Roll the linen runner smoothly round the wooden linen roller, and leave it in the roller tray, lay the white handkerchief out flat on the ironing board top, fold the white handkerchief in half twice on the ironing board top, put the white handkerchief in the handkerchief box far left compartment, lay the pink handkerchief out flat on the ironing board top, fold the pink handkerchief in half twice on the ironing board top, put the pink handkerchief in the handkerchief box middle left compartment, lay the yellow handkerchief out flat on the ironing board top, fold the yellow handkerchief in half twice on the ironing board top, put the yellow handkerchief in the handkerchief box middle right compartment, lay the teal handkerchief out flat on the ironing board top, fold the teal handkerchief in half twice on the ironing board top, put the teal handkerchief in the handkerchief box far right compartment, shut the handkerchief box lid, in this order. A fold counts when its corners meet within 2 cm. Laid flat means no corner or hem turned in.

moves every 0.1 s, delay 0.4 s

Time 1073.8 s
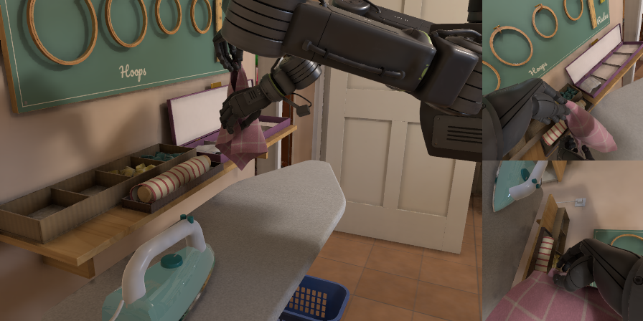C517 R495552485468575559412500452013t513527604i518553605m503553605r489553602l476554592e566490530 L496517494512596523573507432000t514460605i519454607m503465603r489462603l477460592e507493394

Rt500504499i500495499m500498500r500495500l500495500
Rt501514494i499490496m500496498r500494500l500494500
R501501501t499498502i500500501m500498501r500498500l501497500
Rt499494502i500503501m500497501r500495500l501494500
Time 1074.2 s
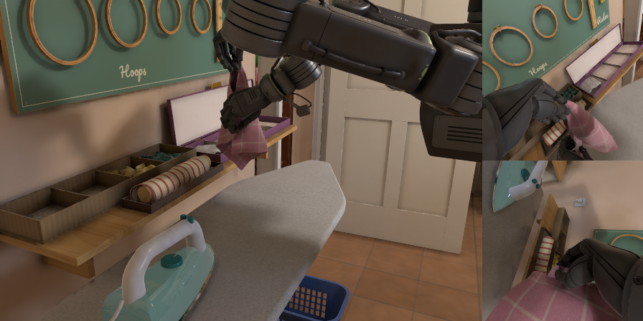C517 R495552485468575559412500452003t513534603i518549605m503550605r489550602l477552592e566490530 L496517494512596523573507432000t514460605i519454607m503465603r489462603l477460592e507493394

R500501501m500497501r500495500l500494500
Rm500495500
Rm500495500r500495500l500496499
R501501500m500495500
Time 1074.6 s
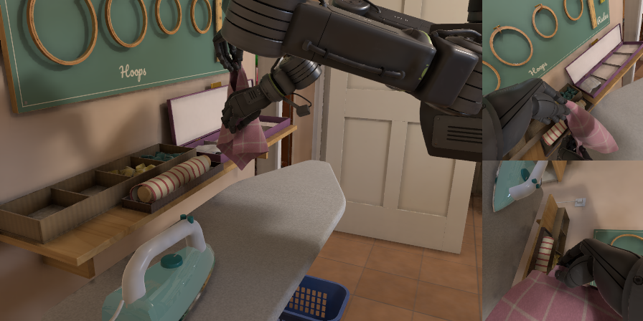C517 R495553485468575559412500452000t513534603i517547605m503548605r489546602l477547592e566490530 L496517494512596523573507432000t514460605i519454607m503465603r489462603l477460592e507493394

Rm500495500
Rt501505499i500498499m500499499r500501499l500502500
Rt501512496i500494498m500499498l500502500
Rt502519493i499490497m500497497l500501500
